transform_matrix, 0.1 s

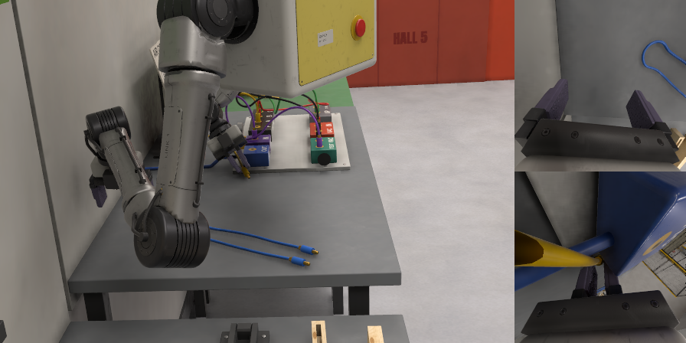R 370 -231 28, -64 3 -77, -57 -69 45, 15. L 308 222 118, 13 -20 -97, -86 -51 -1, 94. Base. Camera -772 1081 665, 60 -72 -35, -78 -62 -6
right matrix: 0.515 -0.569 -0.641 0.370 -0.726 -0.687 0.027 -0.231 -0.456 0.451 -0.767 0.028; gripper: 0.015
left matrix: 0.488 -0.863 0.132 0.308 -0.839 -0.505 -0.203 0.222 0.242 -0.012 -0.970 0.118; gripper: 0.094
base: 0.000 0.000 0.000

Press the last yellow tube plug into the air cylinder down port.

right matrix: 0.515 -0.569 -0.641 0.370 -0.726 -0.687 0.027 -0.231 -0.455 0.451 -0.767 0.028; gripper: 0.000
